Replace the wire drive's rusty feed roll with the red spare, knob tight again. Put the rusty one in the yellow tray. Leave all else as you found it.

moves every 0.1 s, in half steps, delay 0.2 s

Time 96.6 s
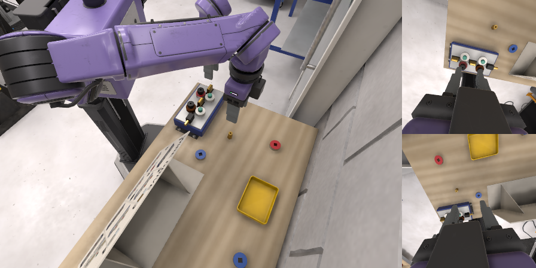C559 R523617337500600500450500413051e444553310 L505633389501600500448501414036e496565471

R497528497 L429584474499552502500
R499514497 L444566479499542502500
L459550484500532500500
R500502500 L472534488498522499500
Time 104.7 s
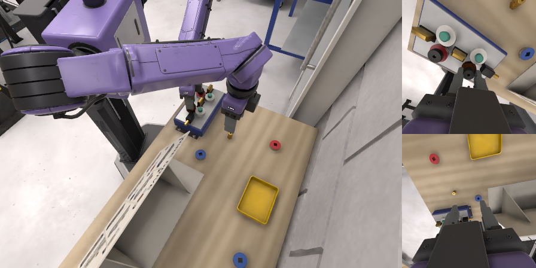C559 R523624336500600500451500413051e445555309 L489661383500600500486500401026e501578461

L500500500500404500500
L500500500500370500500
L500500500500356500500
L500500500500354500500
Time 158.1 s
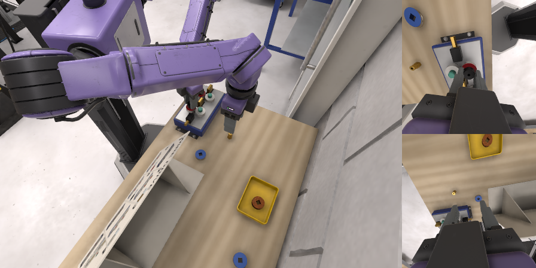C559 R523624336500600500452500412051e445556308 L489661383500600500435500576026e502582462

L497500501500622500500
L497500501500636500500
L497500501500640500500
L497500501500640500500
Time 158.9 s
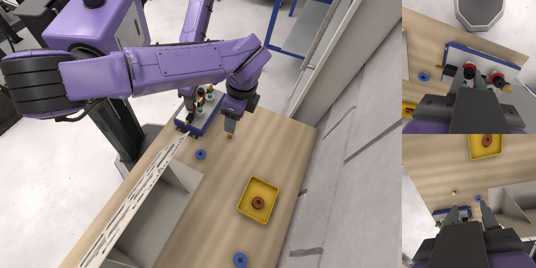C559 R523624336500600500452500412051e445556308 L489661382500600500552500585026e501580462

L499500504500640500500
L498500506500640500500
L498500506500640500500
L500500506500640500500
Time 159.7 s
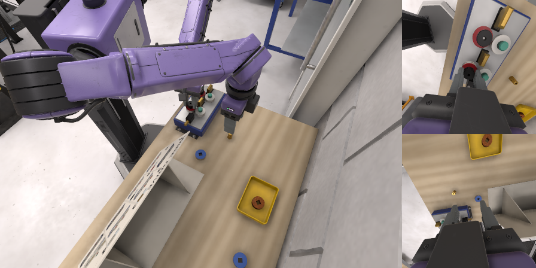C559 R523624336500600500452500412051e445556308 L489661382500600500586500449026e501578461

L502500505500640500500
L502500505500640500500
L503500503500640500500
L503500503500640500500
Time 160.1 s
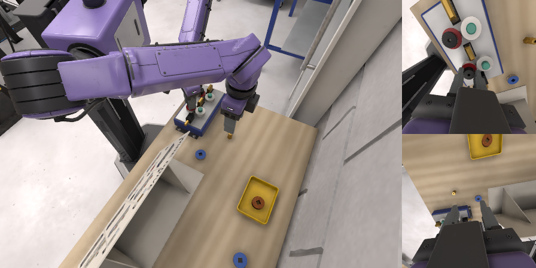C559 R523624336500600500452500412051e445556308 L489661382500600500525500403026e500577461

L503500503500640500500
L504500501500634500500
L504500501500598500500
L502500501500558500500
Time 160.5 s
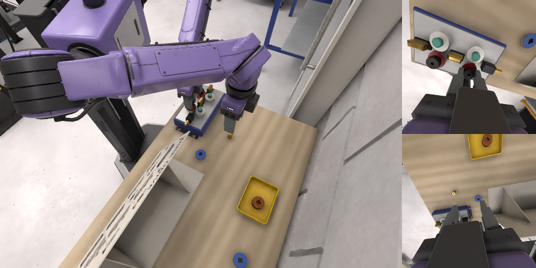C559 R523624336500600500452500412051e445556308 L489661383499600500450500414026e500577461

hold
hold
hold
hold
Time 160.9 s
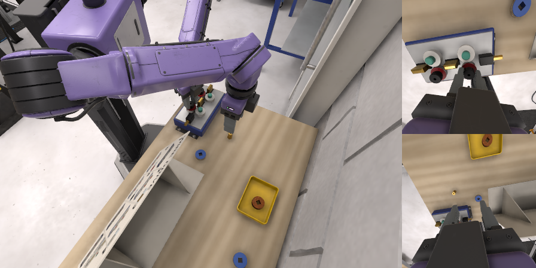C559 R523624336500600500452500412051e445556308 L489661383499600500425500434026e500577461

L502500501500502500510
hold
hold
hold
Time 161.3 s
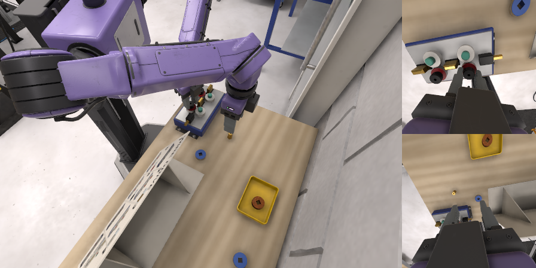C559 R523624336500600500452500412051e445556308 L489661383499600500424500435036e500577461

L499488502
L497466503
L490442516500500500534
L480420535
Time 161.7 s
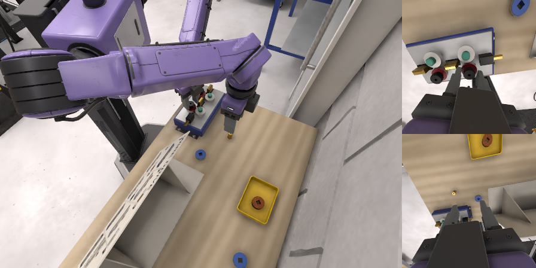C559 R523624336500600500452500412051e445556308 L489659383499600500424500435036e500576461

L469412553
L462412563
L462426563
L467442552
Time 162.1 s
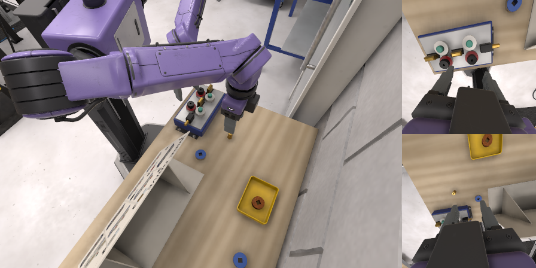C559 R523624336500600500452500412051e445556308 L485646390500600500424500435070e498568470

L476460538
L485474525
L492484516
hold
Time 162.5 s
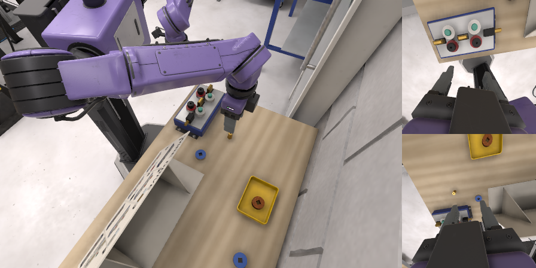C559 R523624336500600500452500412051e445556308 L481638397500600500424500435070e496564478

hold
hold
hold
hold
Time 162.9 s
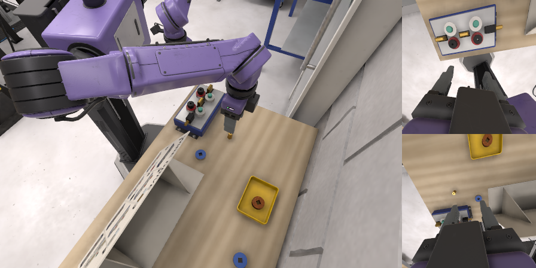C559 R523624336500600500452500412051e445556308 L481637398499600500424500435070e496564479

hold
hold
hold
hold
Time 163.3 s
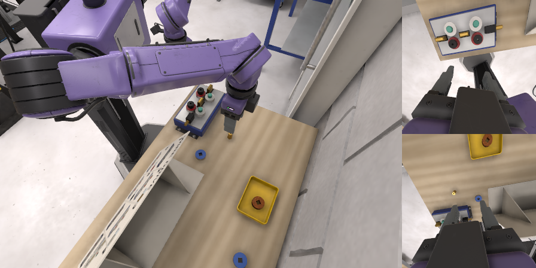C559 R523624336500600500452500412051e445556308 L481637398499600500424500435070e496564479

hold
hold
hold
hold
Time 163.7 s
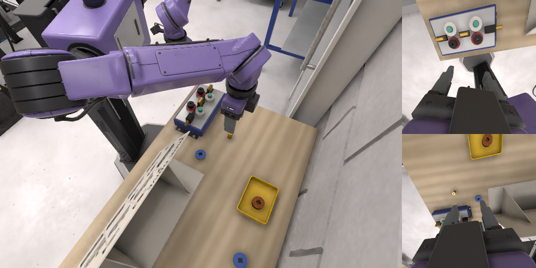C559 R523624336500600500452500412051e445556308 L481637398499600500424500435070e496564479

done
